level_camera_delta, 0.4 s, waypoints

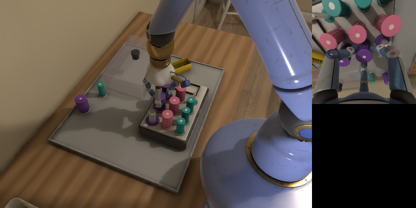R 7 662 578, 0 100 0, -92 -1 -39, 36, tips 0 -25 146, 23 13 147, -24 14 146. Base. Camera 780, -1 77 64, 100 1 0

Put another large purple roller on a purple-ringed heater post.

R500487499500500500511t500493500i506504500m494503500 B500500500
